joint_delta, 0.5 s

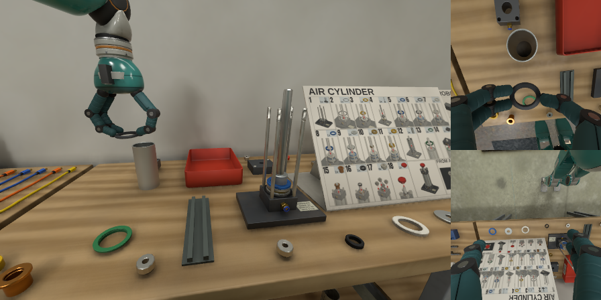R joints 19 143 -4 106 -37 85 102, 306 -393 362, 2 0 -100, 0 100 0, 126, tips 0 -75 146, 12 74 147, -12 74 147. L joints 102 38 -86 56 -76 87 -63, 589 136 159, 0 0 -100, -20 -98 0, 38, tips 0 28 130, 12 -26 131, -12 -27 131. Torso joints 487. Base. Head -9 17. Camera 200 -14 239, 94 -14 -30, -15 -99 0

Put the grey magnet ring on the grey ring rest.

L509438503560495478621485t500496499i500502499m500503499 B500500500 E500500
